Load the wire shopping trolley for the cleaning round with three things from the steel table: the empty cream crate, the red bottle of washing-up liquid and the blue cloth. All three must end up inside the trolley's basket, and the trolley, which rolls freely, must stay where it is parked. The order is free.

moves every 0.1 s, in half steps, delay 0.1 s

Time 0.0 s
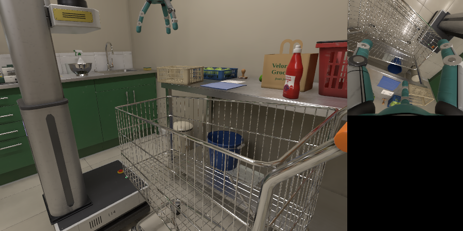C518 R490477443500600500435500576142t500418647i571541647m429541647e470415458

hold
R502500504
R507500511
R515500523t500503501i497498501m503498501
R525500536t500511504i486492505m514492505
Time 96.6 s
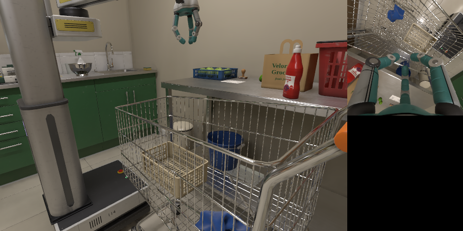C518 R516488438507599491435511575028t500478647i519511647m481511647e490426457

R516500503t500499500m499501500
R531500507i502500500
R542500511i501500500
R563500515500498497500t500497500i502501500m498501500
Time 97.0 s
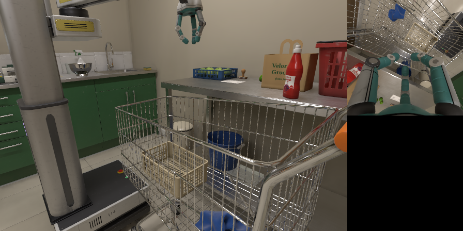C518 R520488439507599491435511575030t500477647i520511647m480512647e493426457

R578500515498494496500t500499500i501501500m499500500
R590498514499492494500t500496500i503502500m497502500
R592498513498492493500t500500499i501501500m499500500
R595496513499492492500t500497500i503502500m496502500
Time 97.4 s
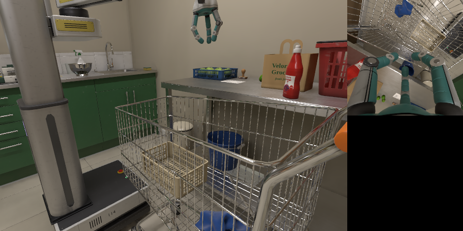C518 R539487442511599491432514572036t500474647i522513647m478513647e510426460

R595498513498490490500t500499500i501501500m499501500
R596496511498488490500t500496500i504502500m496502500
R595496513496488489500t500499500i501501500m499500500
R595494516496488489500t500496500i503502500m497502500
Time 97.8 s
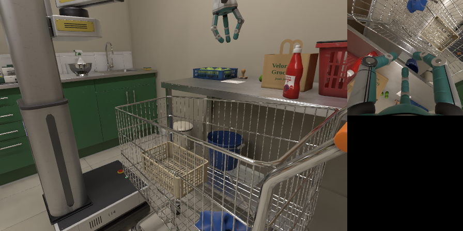C518 R556487445517598490428519567041t500471647i525514647m475514647e521426461

R594496520496488489500t500499500i501501500m499501500
R596496519498488490500t500496500i504502500m496502500
R595494516498488490500t500499500i501500500m499501500
R594492515498490490500t500496500i503502500m497502500
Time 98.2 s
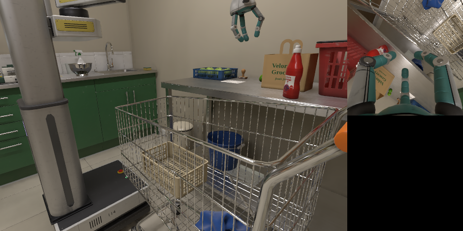C518 R576486448525596490425526560047t500468647i527516647m473516647e536427464

R593492516498490490500t500499500i501500500m499501500
R590494516499492492500t500496500i504502500m496502500
R589496518498492493500t500499500i501501500m499500500
R583496518499494494500t500496500i503502500m497502500
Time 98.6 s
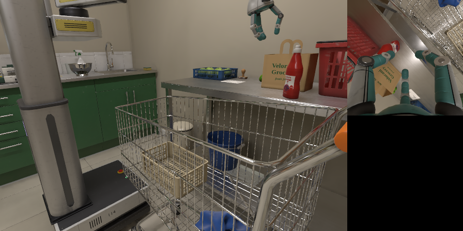C518 R596485452531595490423531555054t500465647i530517647m470517647e551426466

R580496519498496496500t500499500i501501500m499500500
R579498520t500496500i504502500m497502500
R577500519t500499500i501500500m499501500
R574500519t500497500i503502500m497502500
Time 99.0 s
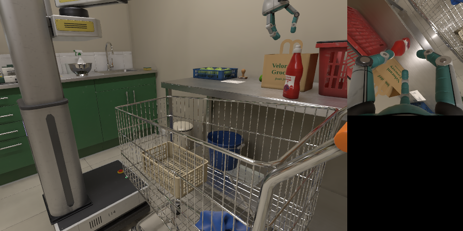C518 R614484456533594490422533553060t500462647i533519647m468519647e570426470

R570500518t500499500i501501500m499501500
R563498515t500496500i504502500m496502500
R549500509t500499500i501500500m499500500
R532500505t500497500i503502500m497502500
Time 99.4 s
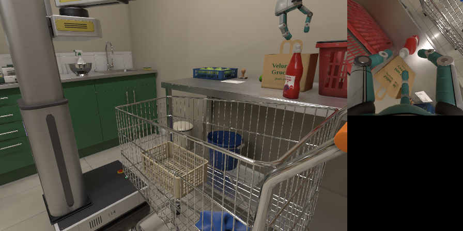C518 R626484459533594490422533553065t500459647i535520647m465520647e581426472

R519500502t500495500i505503500m495503500
R509498502t500495500
hold
hold
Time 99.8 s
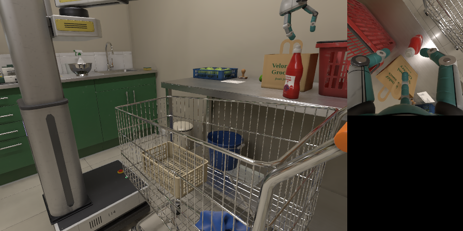C518 R630484460533594490422533553075t500455647i539523647m461523647e585426473

hold
R500502500
R500510500e498510499
R500526500e498526499
R500542500e501540498
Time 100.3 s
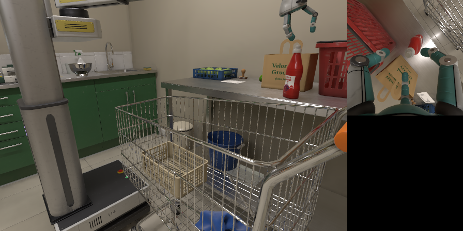C518 R630485460533594490422533553076t500454647i540523647m460523647e585427473

R500554500e503548497
R500560500e505548497
R500558500e504546498
R500552500e498546499
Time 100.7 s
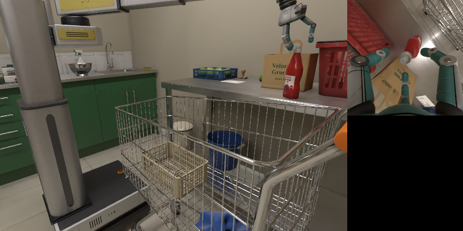C518 R630495460532594491421532553076t500454647i540523647m460523647e586436472

R499538502e492542501
hold
hold
hold
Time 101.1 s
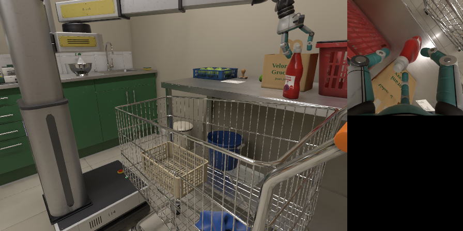C518 R630502460533594490422533553076t500454647i540523647m460523647e585444473

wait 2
R500500500t500503500i498499500m502499500
Rt500505500i495497500m505497500
Rt500505500
Rt500505500i495497500m505497500
Rt500506500i495497500m505497500
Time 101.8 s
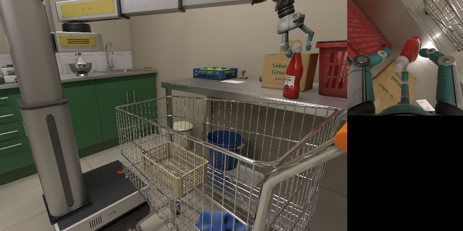C518 R630502460533594490422533553068t500458647i536521647m464521647e585444473

Rt500506500i495497500m505497500
Rt500506500i495497500m505497500
Rt500506500i495497500m505497500
Rt500506500i495497500m505497500
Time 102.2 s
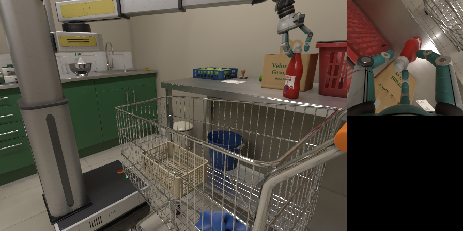C518 R630502460533594490422533553054t500465647i531518647m469518647e585444473

Rt500506500i495497500m505497500
Rt500506500i495497500m505497500
Rt500506500i495497500m505497500
Rt500503500i495497500m505497500
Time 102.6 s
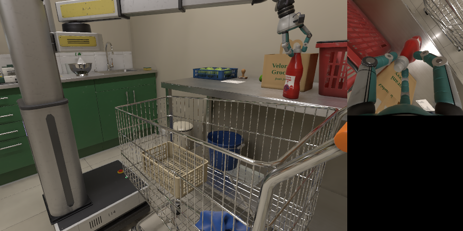C518 R630502460533594490422533553040t500473647i525514647m475514647e585444473

Rt500500499i494497499m505497499
Ri494497499m506497499
Ri495497500m501499500
Ri496498500
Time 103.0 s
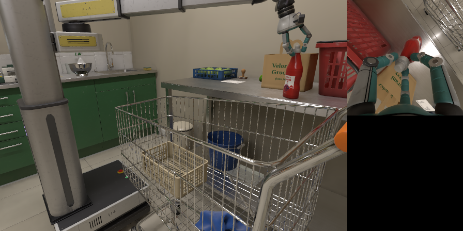C518 R630502460533594490422533553031t500474647i518511647m480512647e585444473

Ri496498500m500500499
Ri495497500
hold
Rt500509497i490494494m512493495
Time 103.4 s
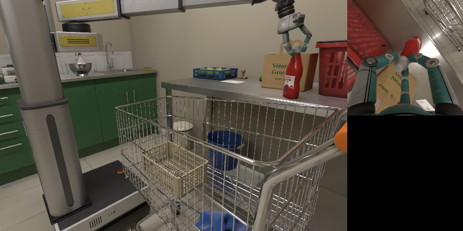C518 R630502460533594490422533553029t500474646i514508647m479512647e585444473

Rt500522490i476486481m528484483
Rt500532482i465480467m538478470
Rt500532481i465479466m538477468
Rt500526487i471483476m530479477
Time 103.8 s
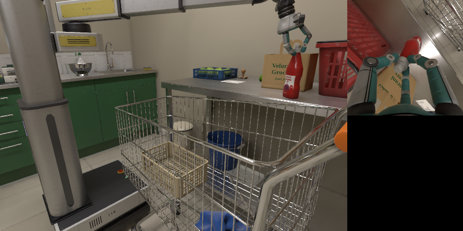C518 R630502460533594490422533553022t500477645i510507645m483512646e585444473

Rt500524488i475483479m528479479
hold
hold
hold
Rm528478478
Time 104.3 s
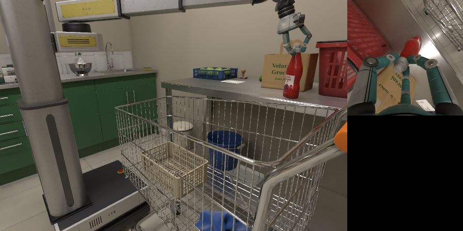C518 R630502460533594490422533553022t500477645i510507645m483512646e585444473

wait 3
Rm527477478
hold
hold
R497496500
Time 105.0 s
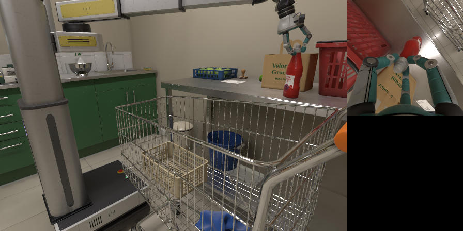C518 R630502460533594490422533553022t500476645i510507645m483512646e585444473

R497486500e496488499
R497468500i476482480m527476478e496470499
R499452502e494458501
R499440502t500527485i474481477m530475474e492452501
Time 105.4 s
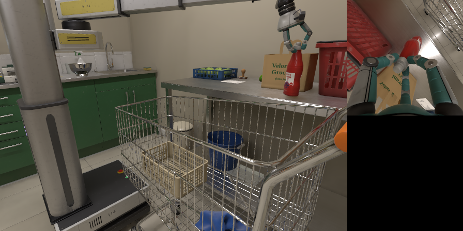C518 R630498460533594490422533553022t500476645i509507645m483512646e585441473

R499440502t500530482i471479473m533473470e490452502
R497446500t500532480i469479470m535473467e496454499
R497460500502500501500e498464499
Ri470479471m535472467e501484498
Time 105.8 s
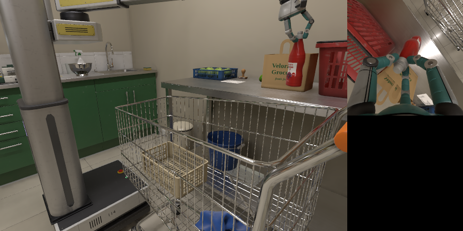C518 R630488460534594490422534553021t500477645i509507645m483511646e585431473

Rt500531481
hold
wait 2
R496498499
R480498486500502500500
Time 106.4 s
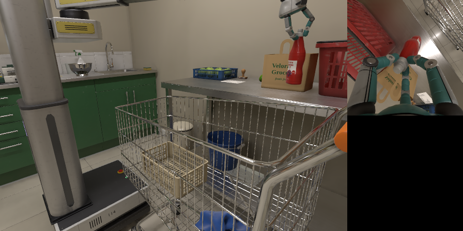C518 R630486460533594490422533553021t500477645i509507645m483511646e585429472

R444498457500506500500i471479472
R397498424500510500500
R354498397500516500500
R323500387500520503500
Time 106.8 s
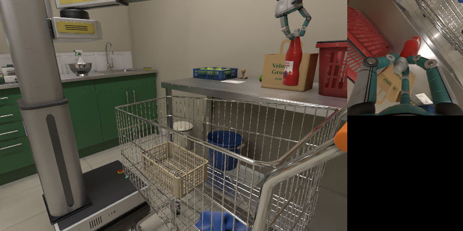C518 R620487452533594489424533556021t500477645i509507645m483511646e575429466

R310500392500520503500
R314500405500520503500
R337500424502518501500i472479473m535471466
R374500446502514501500
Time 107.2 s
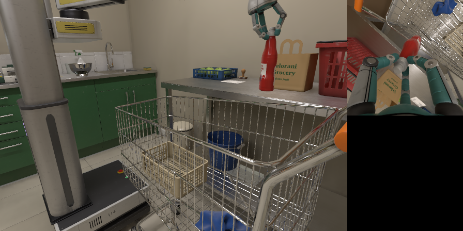C518 R578487427529594485433532567021t500477645i509507645m483511646e534429447

R422500470
R466500488499504502500
hold
hold
